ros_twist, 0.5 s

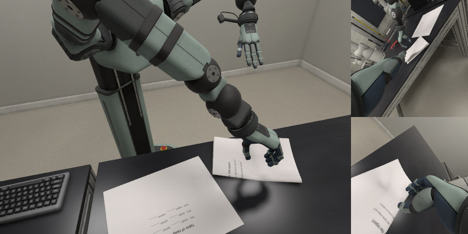R 572 -139 858, 0 0 -100, 87 50 0, 33, tips 12 16 104, 17 62 105, 3 62 105, -10 63 103. L 411 170 968, 0 0 -100, -58 81 -1, 24, tips 47 -87 62, 22 -121 81, 4 -126 89, -15 -122 82. Camera 627 -519 1258, -50 62 -60, 82 57 -9

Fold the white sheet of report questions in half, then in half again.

right_twist: {linear: {x: -0.033, y: 0.090, z: 0.012}, angular: {x: 0.00, y: -0.01, z: 1.35}}
right_gripper: {position: 0.043}
right_thumb: {thumb_x: 0.000, thumb_y: -0.008, thumb_z: 0.000}
right_index: {index_x: 0.000, index_y: 0.008, index_z: 0.000}
right_middle: {middle_x: 0.000, middle_y: 0.006, middle_z: 0.000}
right_ring: {ring_x: 0.000, ring_y: 0.008, ring_z: 0.000}
left_twist: {linear: {x: 0.000, y: 0.000, z: 0.000}, angular: {x: 0.00, y: 0.00, z: 0.00}}
left_gripper: {position: 0.024}
left_thumb: {thumb_x: 0.000, thumb_y: 0.000, thumb_z: 0.000}
left_index: {index_x: 0.000, index_y: 0.000, index_z: 0.000}
left_middle: {middle_x: 0.000, middle_y: -0.001, middle_z: -0.001}
left_ring: {ring_x: 0.000, ring_y: 0.000, ring_z: 0.000}
